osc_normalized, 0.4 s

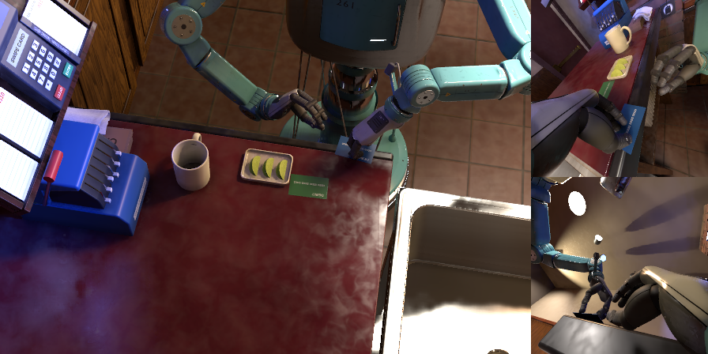R 423 -60 3, 56 83 0, 0 0 100, 16, tips 15 31 124, 21 62 125, 4 62 125. L 482 47 17, -13 -5 -99, -71 71 6, 16, tips 15 -31 124, 21 -62 125, 3 -62 125. Camera 1523 4 1612, -50 -9 -86, -17 99 0

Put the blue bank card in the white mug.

[0.000, 0.000, 0.000, 0.000, 0.000, 0.000, 0.66, 0.000, 0.000, 0.000, 0.000, 0.000, 0.000, 0.000, 0.000, 0.000, -0.052, 0.002, -0.006, 0.000, 0.000, 0.000, 0.63, 0.000, 0.000, 0.000, 0.000, 0.000, 0.000, 0.007, -0.002, 0.002]
